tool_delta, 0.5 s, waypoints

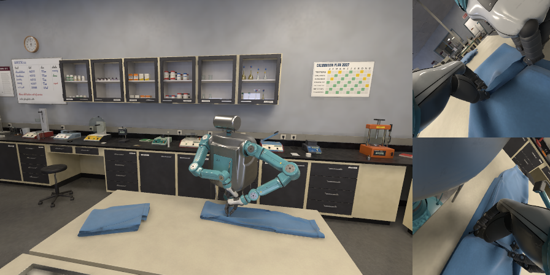R 190 739 1333, -23 97 6, 93 24 -28, 0, tips 11 38 124, 21 46 124, 4 48 126. L 164 739 1207, -29 96 4, 95 30 -14, 0, tips 16 -37 125, 21 -53 126, 6 -50 127. Base. Camera 778, 0 18 98, 100 -1 0

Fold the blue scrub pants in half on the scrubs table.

R500511503500501500500t507527488i498486492m501488494 L498512502499500500500t503468486i499521490m499513493 B500500500
